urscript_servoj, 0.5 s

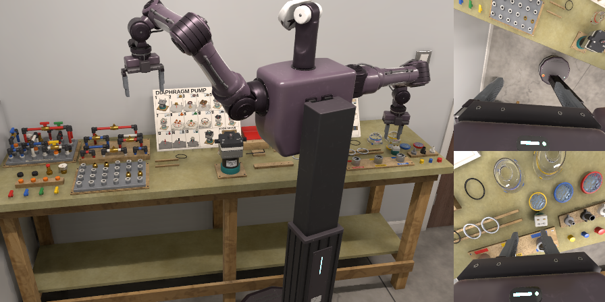R joints 95 95 -122 65 -65 11 -88, 272 -691 100, 0 1 -100, -48 -88 -1, 47. L joints 16 146 -11 107 -84 54 96, 313 463 498, 0 0 -100, 0 -100 0, 110. Torso joints 860. Base. Camera -1123 807 1064, 80 -36 -49, -41 -91 0
servoj([1.6590, 1.6533, -2.1295, 1.1424, -1.1317, 0.1892, -1.5341]) # right
rq_move(147) # right
servoj([0.2850, 2.5503, -0.1929, 1.8644, -1.4594, 0.9505, 1.6703]) # left
rq_move(0) # left
set_torso([0.860])
set_base([0.000, 0.000, 0.0000])

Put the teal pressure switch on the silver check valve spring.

servoj([1.4849, 1.4997, -2.2585, 0.9412, -0.9012, 0.4178, -1.4965]) # right
servoj([0.2879, 2.5502, -0.1959, 1.8654, -1.4600, 0.9498, 1.6680]) # left
set_base([0.000, 0.000, -0.0001])
